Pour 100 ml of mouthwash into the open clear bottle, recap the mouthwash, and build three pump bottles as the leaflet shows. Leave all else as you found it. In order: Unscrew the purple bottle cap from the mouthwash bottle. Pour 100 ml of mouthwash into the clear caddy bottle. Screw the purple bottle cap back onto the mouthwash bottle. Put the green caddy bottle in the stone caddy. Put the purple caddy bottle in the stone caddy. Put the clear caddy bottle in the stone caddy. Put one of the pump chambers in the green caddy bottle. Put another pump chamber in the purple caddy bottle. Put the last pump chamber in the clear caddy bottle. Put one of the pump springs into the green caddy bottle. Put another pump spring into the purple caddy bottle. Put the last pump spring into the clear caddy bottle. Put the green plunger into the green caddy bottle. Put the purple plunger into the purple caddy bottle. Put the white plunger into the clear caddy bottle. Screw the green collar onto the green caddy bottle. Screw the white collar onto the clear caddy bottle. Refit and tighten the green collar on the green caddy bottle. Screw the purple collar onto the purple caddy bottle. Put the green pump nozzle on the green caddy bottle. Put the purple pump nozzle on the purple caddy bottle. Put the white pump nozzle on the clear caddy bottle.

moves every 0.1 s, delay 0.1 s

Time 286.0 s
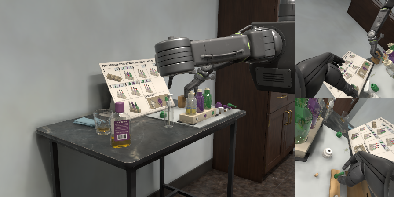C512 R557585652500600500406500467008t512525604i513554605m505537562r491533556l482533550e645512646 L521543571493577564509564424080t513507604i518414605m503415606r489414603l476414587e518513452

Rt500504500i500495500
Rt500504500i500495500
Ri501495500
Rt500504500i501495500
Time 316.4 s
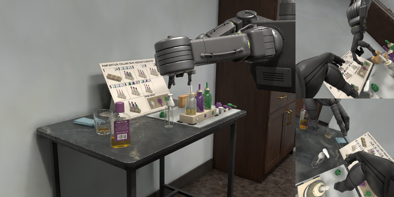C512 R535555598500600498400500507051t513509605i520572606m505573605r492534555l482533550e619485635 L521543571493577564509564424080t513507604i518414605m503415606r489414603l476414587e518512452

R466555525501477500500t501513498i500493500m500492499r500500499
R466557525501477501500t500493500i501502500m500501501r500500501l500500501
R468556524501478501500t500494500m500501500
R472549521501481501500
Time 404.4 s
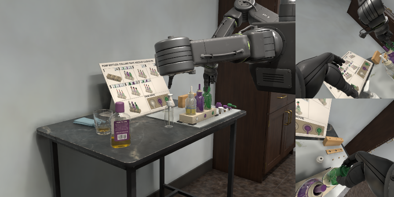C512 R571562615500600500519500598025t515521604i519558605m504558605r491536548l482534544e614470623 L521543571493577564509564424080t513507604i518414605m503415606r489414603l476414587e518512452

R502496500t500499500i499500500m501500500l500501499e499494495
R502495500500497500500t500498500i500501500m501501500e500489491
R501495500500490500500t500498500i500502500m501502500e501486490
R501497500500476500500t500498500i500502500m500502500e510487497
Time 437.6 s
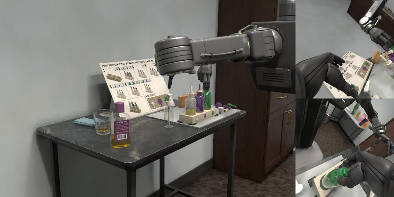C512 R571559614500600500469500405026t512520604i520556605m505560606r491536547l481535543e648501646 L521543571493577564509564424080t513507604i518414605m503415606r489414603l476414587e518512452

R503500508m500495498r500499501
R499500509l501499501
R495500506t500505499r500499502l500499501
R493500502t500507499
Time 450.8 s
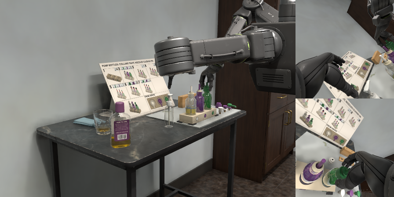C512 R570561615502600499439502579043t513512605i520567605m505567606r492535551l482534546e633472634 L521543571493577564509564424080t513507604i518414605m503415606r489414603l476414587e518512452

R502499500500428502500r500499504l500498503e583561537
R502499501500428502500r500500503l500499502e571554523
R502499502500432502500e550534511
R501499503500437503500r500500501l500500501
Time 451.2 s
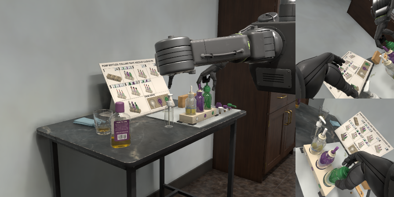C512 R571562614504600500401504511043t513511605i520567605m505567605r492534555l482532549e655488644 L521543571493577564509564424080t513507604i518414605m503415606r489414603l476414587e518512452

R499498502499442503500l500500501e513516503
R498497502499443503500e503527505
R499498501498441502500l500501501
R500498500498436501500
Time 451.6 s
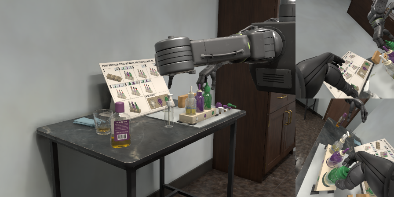C512 R571562615502600502414503449043t513511605i520567605m505567605r492534555l482532550e657495645 L521543571493577564509564424080t513507604i518414605m503415606r489414603l476414587e518512452

R501498498497433501500
R500497497497446501500
R500498497497467501500
R500498498498485501500
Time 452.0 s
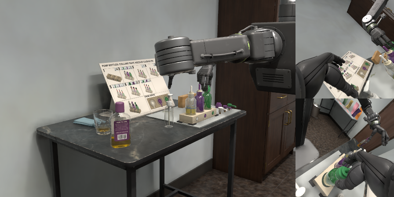C512 R571561615501600501459501409043t513511605i520567605m505567605r492534555l482533550e649502646 L521543571493577564509564424080t513507604i518414605m503415606r489414603l476414587e518512452

R501499499
hold
hold
hold
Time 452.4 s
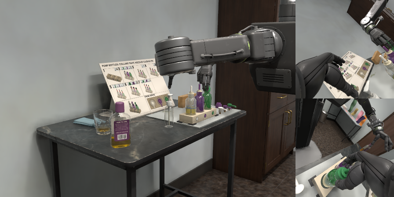C512 R571561615500600500463500407043t513511605i520567605m505567605r492534555l482533550e648502646 L521543571493577564509564424080t513507604i518414605m503415606r489414603l476414587e518512452

Rt499505500i500495500m500496500
R500500499t499510500m500490500
Rt500505500i500495500m501495500
Rt500505500i500495500m501495500
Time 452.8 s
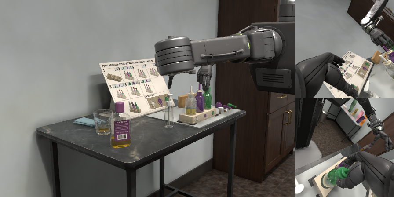C512 R570561615500600500463500407031t512518605i520563605m505560605r492534555l482533550e648502646 L521543571493577564509564424080t513507604i518414605m503415606r489414603l476414587e518512452

Rt500499500i500495500m501500500
R501502500t502519495i499491498m499491497r500500499l500500499
R501504500t503533488i498486496m499485494r500500497l501500498
R501505500500502500500t504537484i498484495m499483493
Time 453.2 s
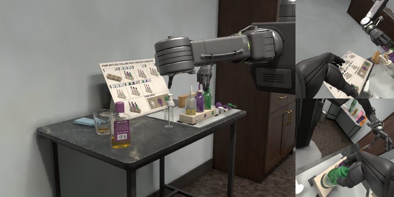C512 R570561615500600500463500407026t513520604i520558605m505559605r492534554l482533549e648503646 L521543571493577564509564424080t513507604i518414605m503415606r489414603l476414587e518512452

R501505499500511500500t504538482i498482494m499482492l501500498e505497500
R501505499500523500500t505539480i498481493m499480492r500500498l501500498
R500504500501541500500t505539479m500480491r500500498
R500505500501555500500t506536483i497484494m501483493r500500498l500500498e526481498
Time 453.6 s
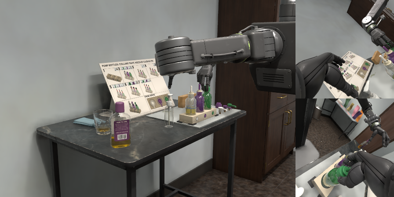C512 R571562615501600501444501417024t509521604i521557604m504558604r492534551l483533547e652501646 L521543571493577564509564424080t513507604i518414605m503415606r489414603l476414587e518512452

R500504500500562500500t507529488i497489496m501486495r500500498l500500498
R501504499499562501500t511523493i497493499m499489497r500500498e518485497
R501504499499562501500t516518495i498497500m499491498r500500498l500500498e511503499
R500504499499565502500t516515497i498499500m499493499e501515501
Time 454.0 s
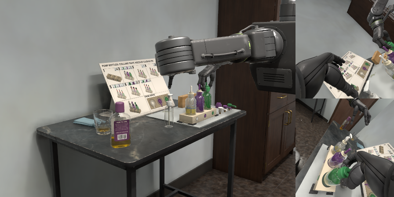C512 R571563615503600501405503469023t508522603i520556604m505558604r492533549l483533545e659496645 L521543571493577564509564424080t513507604i518414605m503415606r489414603l476414587e518512452

R499502500500569503500t510513497i499495499m500492499r499501499e489516503
R498501500501572504500m500491499l500501499e469510502
R498501500501573503500t508522494i498489498m499487497e452498500
R498500499501573503500t507527490i498486496m499486495r500501499e433478492
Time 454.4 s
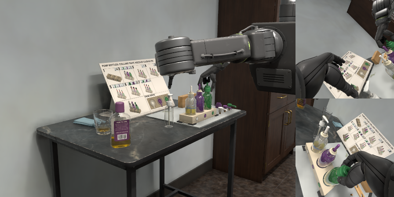C512 R571563615502600499410503544024t514521604i520557605m505557605r491534548l482534543e652499646 L521543571493577564509564424080t513507604i518414605m503415606r489414603l476414587e518512452

R499501498501572502500t505527491i498487497l500501500e419449478
R500501499502571501500t505526491i498489497m500487495r500501499e411432461
R501501501503572499500t505525492i498490497m500488496r500501499l500501499e414431448
R503501502503572499500t509520494i499493498m499488496e423441440
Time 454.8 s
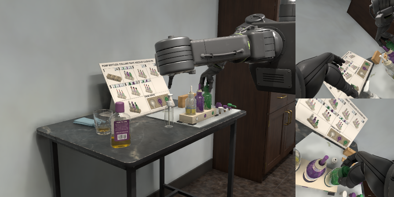C512 R570563615500600497466503594025t509520604i520556605m506559605r491535547l482535543e627481637 L521543571493577564509564424080t513507604i518414605m503415606r489414603l476414587e518512452

R502500501503559499500t511516496i499495499m499490497e442459448
R502500501502538500500t509513497i499496499m499491498
Rt504510498m500493498
Rt499507499i499496499
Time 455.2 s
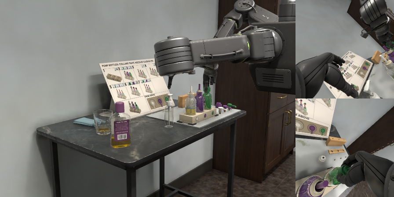C512 R570564615500600500517500599020t518524604i519556605m505556605r492536547l482535542e614471624 L520543571493577564509564424080t513507604i518414605m503415606r489414603l476414587e518512452

Rt496504499i500498500m500496499r500500501l500500501
Rt496504499
Rt496504499i500499500m501497499r500500502l500499502
Rt496505499m501497499r500499502
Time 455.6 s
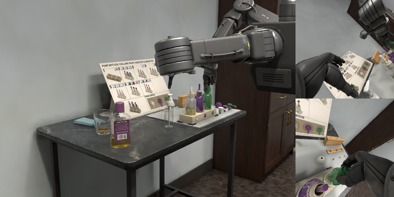C512 R570563615500600500519500598024t516521604i520556605m505557605r492536548l482535543e613471624 L521543571493577564509564424080t513507604i518414605m503415606r489414603l476414587e518512452

Rt496505499i500499500
R501497500t499503500i500499500m500498500e498497496
R501493500t501501500i500499500m499499500r500501499l500501499e499492493
R501492499500496500500t501500500i499500500m499500500e500486490
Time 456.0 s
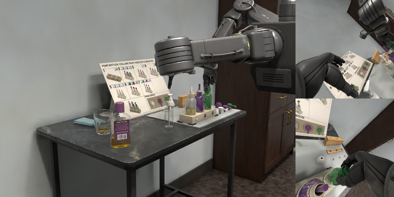C512 R570563615500600500519500598027t515518605i520557605m505559606r492535549l482534544e613470623 L521543571493577564509564424080t513507604i518414605m503415606r489414603l476414587e518512452

R501494500500490500500t501500499i500501499m500500499e503486491
R502497500500476500500t500499499i500502499m500501499
R501498501500459500500t500498500i500504500m500503500
R501499500500445500500t499493500i500509501m500509500r500498502l500500501e535499521
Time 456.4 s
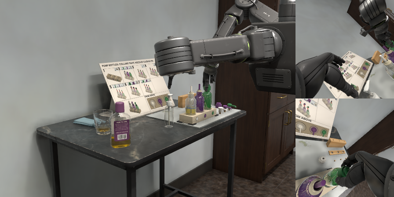C512 R570561615500600500497500600031t516517604i520560605m504561605r492536548l482535543e616466622 L521543571493577564509564424080t513507604i518414605m503415606r489414603l476414587e518512452

R501499499500437500500t498494500m501507500r500499503l501498504e552515538
R502500498500434500500t497496500i500505500r500498505l500499503e567535551
R502500499500433501500l501498503e578552553
R502499500500433501500r500499504l500499503e582559545
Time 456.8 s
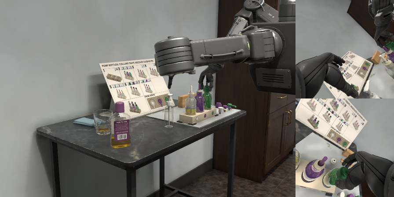C512 R570562615502600499432502574043t513511605i520567605m505568605r492534553l482534547e634473636 L521543571493577564509564424080t513507604i518414605m503415606r489414603l476414587e518512452

R502499501500433502500r500500502e578560533
R502499502500434502500e564552520
R502500502500436502500r500500501l500500501e545535510
R501499502499438502500e525519504
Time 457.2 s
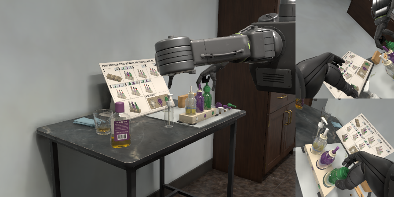C512 R571562614503600500400503509044t513511605i520567605m505568605r492534555l482533549e655489644 L521543571493577564509564424080t513507604i518414605m503415606r489414603l476414587e518512452

R499498501499441502500e513521504
R498497501498442503500e502529505
R499498500498440502500
R500498500498437501500
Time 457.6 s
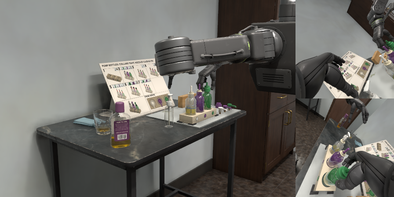C512 R571562615502600502416503446044t513511605i520567605m505568605r492533555l482533550e657497646 L521543571493577564509564424080t513507604i518414605m503415606r489414603l476414587e518512452

R501498498497434501500
R501498498497436501500
R501498497497453501500e467511499
R500499498498473501500
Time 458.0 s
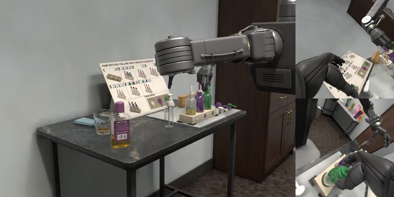C512 R570561615500600501468501405044t513511605i520567605m505568605r492533555l482533550e647503646 L521543571493577564509564424080t513507604i518414605m503415606r489414603l476414587e518512452

hold
hold
hold
hold
